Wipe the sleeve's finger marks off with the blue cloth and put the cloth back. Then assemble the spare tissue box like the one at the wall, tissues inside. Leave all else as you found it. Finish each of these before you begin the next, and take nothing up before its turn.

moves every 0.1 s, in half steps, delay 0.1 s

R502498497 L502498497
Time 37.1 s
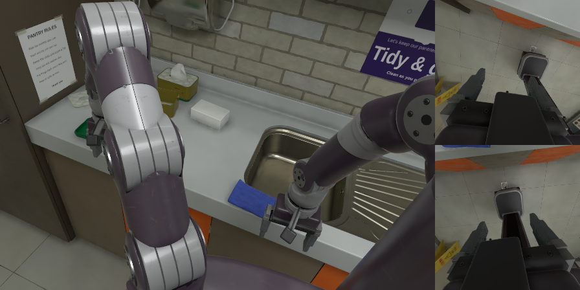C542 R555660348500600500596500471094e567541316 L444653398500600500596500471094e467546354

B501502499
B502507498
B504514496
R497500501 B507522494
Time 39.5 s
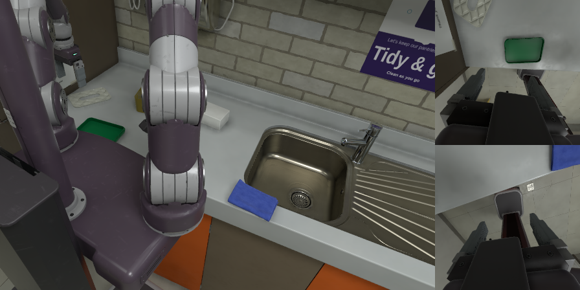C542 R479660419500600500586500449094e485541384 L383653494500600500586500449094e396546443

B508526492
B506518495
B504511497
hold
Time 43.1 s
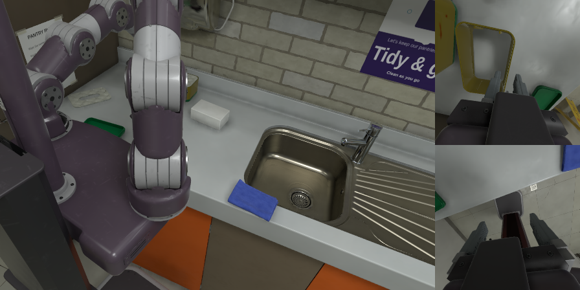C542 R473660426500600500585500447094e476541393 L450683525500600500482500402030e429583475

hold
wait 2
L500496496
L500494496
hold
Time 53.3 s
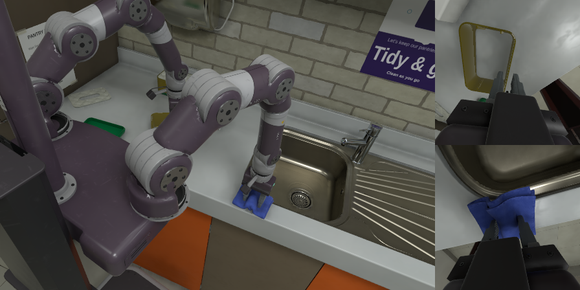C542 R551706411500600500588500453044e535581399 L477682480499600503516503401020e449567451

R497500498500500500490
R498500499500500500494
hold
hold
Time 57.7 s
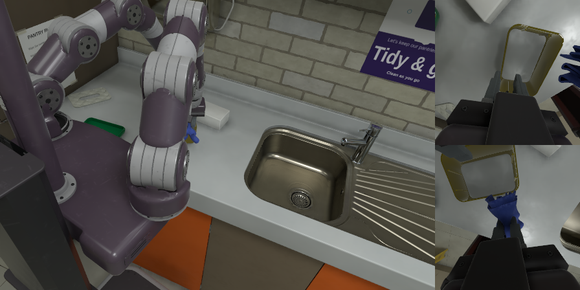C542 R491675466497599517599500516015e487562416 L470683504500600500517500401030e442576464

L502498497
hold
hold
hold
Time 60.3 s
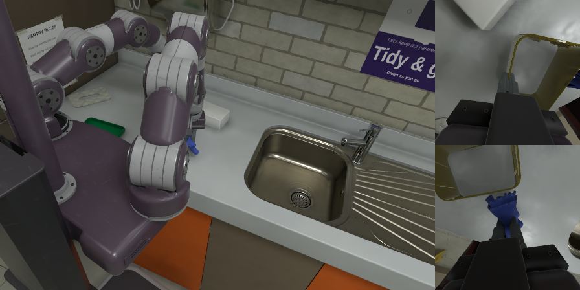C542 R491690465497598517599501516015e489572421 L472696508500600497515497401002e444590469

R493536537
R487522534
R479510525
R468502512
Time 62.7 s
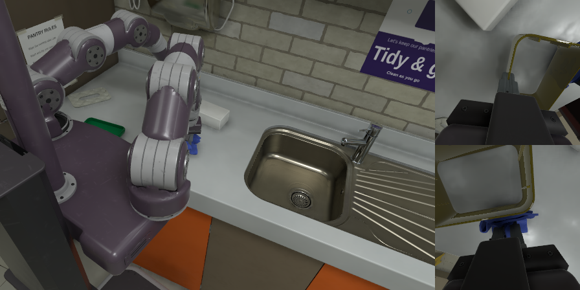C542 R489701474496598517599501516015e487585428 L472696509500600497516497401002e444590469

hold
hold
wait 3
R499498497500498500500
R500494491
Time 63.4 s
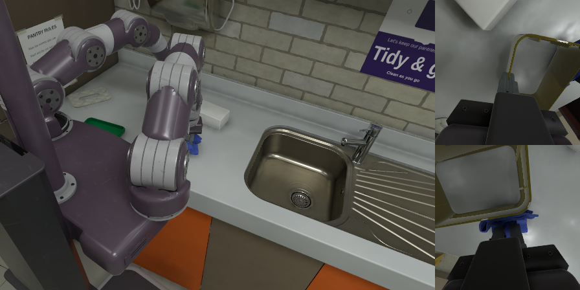C542 R490701474497598517599500516015e488585428 L472696508500600497516497401002e444590469

R503488483503500499500
R506482469
R509476457500500500500
R510462455
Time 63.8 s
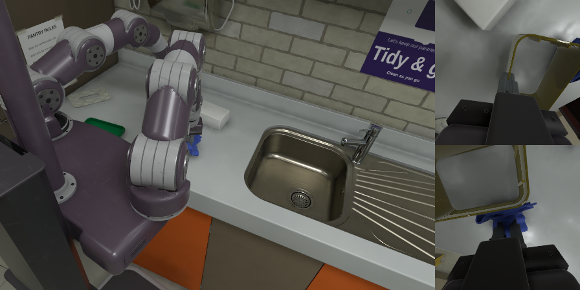C542 R490699471497598518599500515015e488582426 L472696508500600497515497401002e444590469

R510446462
R507430472
R501422482
R499436493
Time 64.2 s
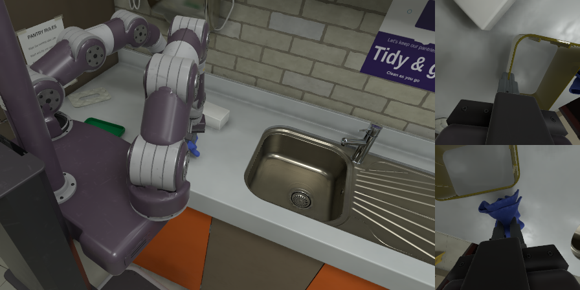C542 R492689463497598518599500515015e489571420 L472696508500600497515497401002e444590469

R501458498
R502478501
hold
hold
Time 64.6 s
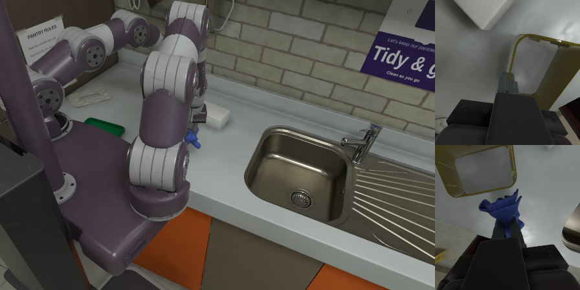C542 R492679463497598518599500515015e489563416 L472696508500600497515497401002e444590469

hold
hold
hold
R500498496
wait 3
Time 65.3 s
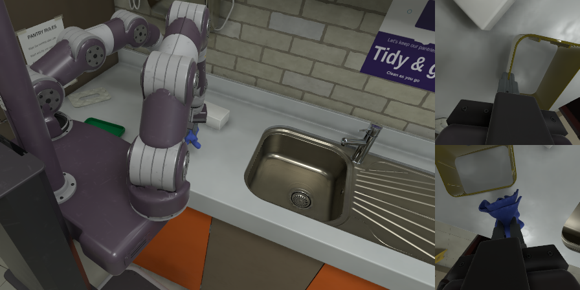C542 R492679463497598518599500515015e489563416 L472696508500600497515497401002e444590469

R493498508497498498500 L499500497501500498520
R488498521490496497500
R482500536484492496500
R480500544480488495500 L498494499
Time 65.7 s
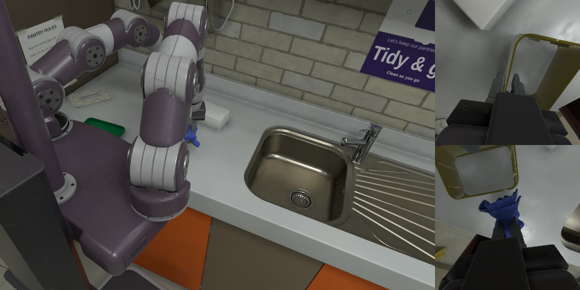C542 R491679466498599512599500516015e488564417 L472696508501600497515497401022e444590469

R484500537481490496500 L498476499
R488498525488494498500 L499458497
R492498509497496498500 L502442497
L502438497
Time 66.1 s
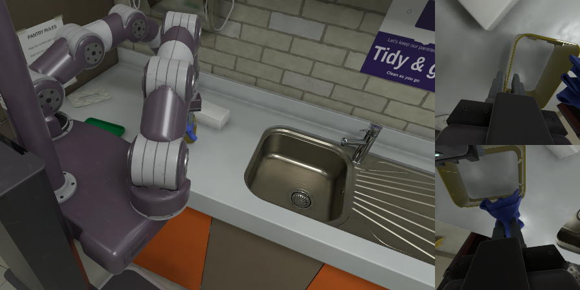C542 R488679474500600500598500521015e485572424 L472691508501600497515497401022e443586468

L502452497
R501498498 L499474497
L499490497499500502500
L500496500
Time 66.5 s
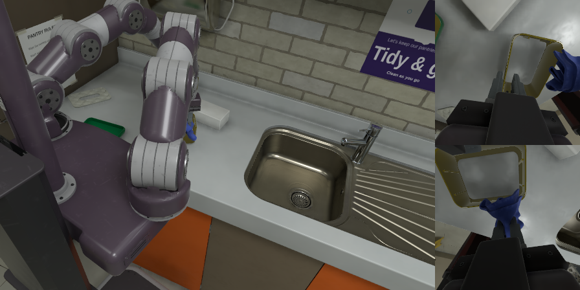C542 R488679473500600501598499522015e484572424 L472682508501600497515497401022e442580466

hold
hold
hold
hold
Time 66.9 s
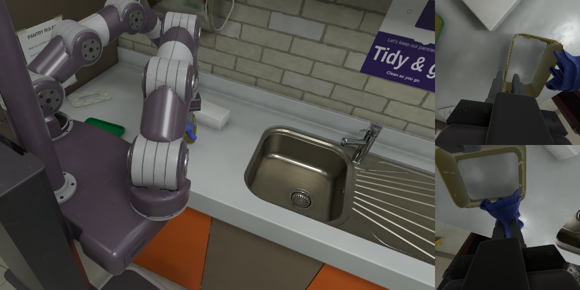C542 R488679474500600501598499522015e484572424 L472682508500600497515497401022e442580466

hold
hold
B500500497
B501499489
B501499477
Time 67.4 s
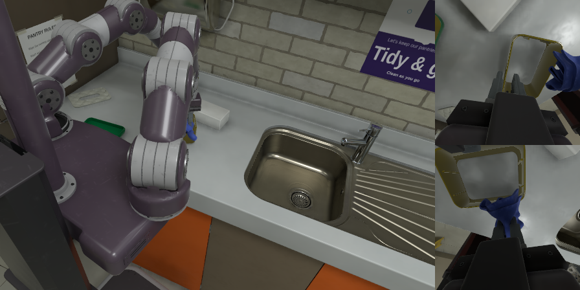C542 R488679473501600501598499521015e484572424 L473682508500600497515497401022e442580466

B501499465
B502498455
B503497445
B503497436
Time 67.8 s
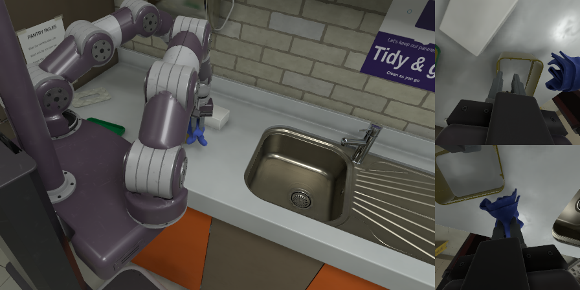C542 R501679466501600501599499510015e491572419 L490682503500600497503497400022e453580465

B503497430
R500498496500502500500 B504496425
B504496422
B504496421
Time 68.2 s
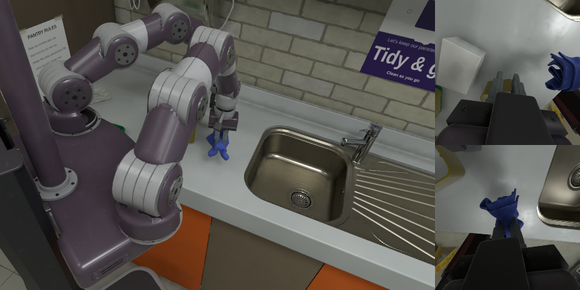C542 R523679450501600500599499489015e502572406 L520682488499600497482497402022e474580459

B504496423
R497498498500504500500 B503496427
B503497432
B503497439
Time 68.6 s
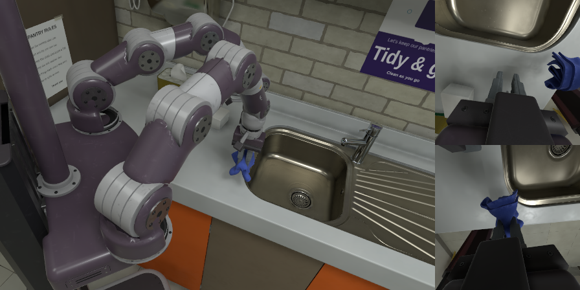C542 R541679428500600500594500466015e511572389 L547682465498600497460497408022e496580447

B503497448
B502498457
R499498497 B501499468
B501499481
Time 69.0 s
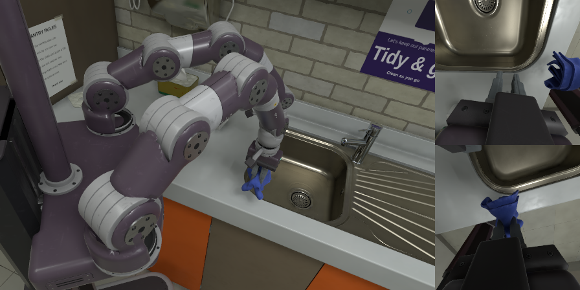C542 R550679411500600500588500453015e515572377 L562682447498600498447497415022e510580436

hold
hold
B500500500
hold
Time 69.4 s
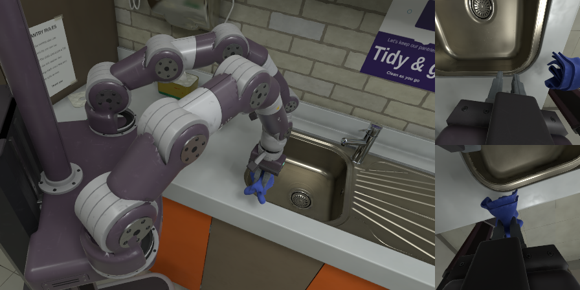C542 R551679408500600500587500451015e516572374 L563682445498600497445497416022e513580433

hold
hold
hold
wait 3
R496500502500500500500
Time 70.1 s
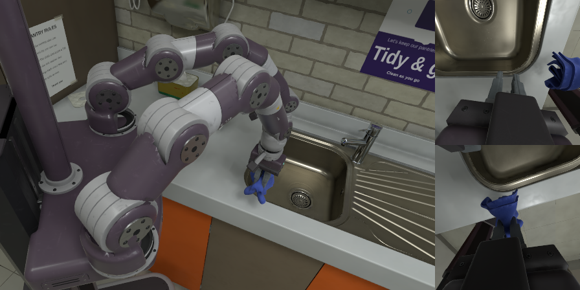C542 R551679408500600500587500451015e516572374 L564682445498600497445497416022e513580433

R493504508
R492518509500498500500
R494536510
R497556505500500500500
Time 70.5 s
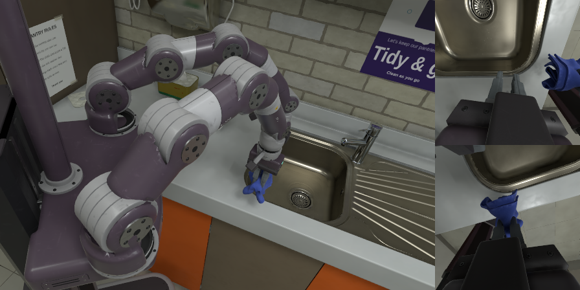C542 R551681410500600500588500453015e516574375 L564682444498600497445497416022e513580433

R500570500
R500574496
R499570495
R498556496
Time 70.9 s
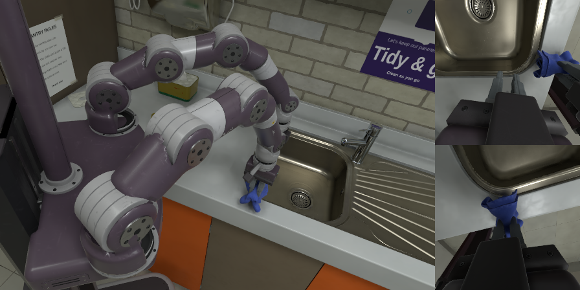C542 R550695411500600499588500453015e519585379 L564682445498600497445497416022e513580433

R498540496
R497524498
R497516498500500500520
hold
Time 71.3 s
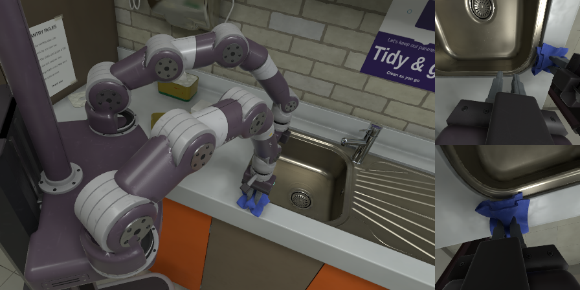C542 R550705411500600500588500453015e520592380 L563682445498600497445497416022e513580433

R499506497
hold
R499504497500500500523
R497504498
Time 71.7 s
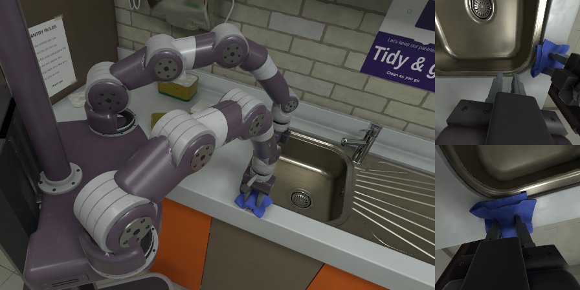C542 R550705411500600500588500453035e520593380 L563682444498600497445497416022e513580433

hold
hold
R498506496500500500522
hold
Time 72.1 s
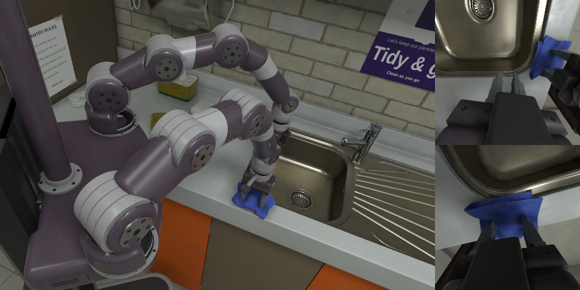C542 R550705411500600500588500453058e520593380 L564682444498600497445497416022e513580433

hold
hold
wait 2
R495498497 L491498511500500500540
R495490497 L482498524500500500540
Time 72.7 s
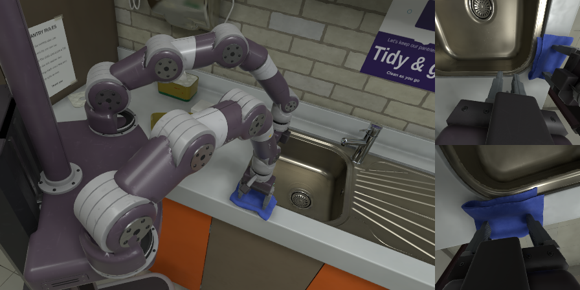C542 R550705411500600500588500453079e520593380 L563682444498600497445497416022e513580433

R495476497 L467498546500498500540
R497458498 L453498563503496499533
R496440500 L444500574
R496430500 L443498580
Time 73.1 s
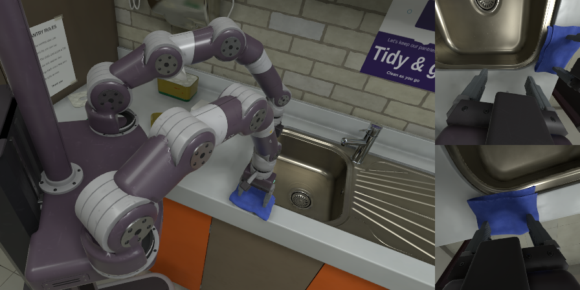C542 R550701411500600500588500453080e519589379 L557683454498600498446497416094e510577439

R497428498 L443498583500498500500
R499434497 L448496583502496501500
R500452496 L449498581503496499500
R500470496 L447498580
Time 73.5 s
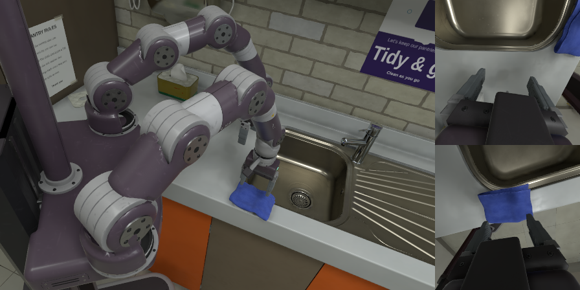C542 R549686411501600500588499453080e516577377 L546682472499600498448498415094e504575450

R499486497 L444498581502498501500
L443496583502496501500
L442496582503496499500
L440498581
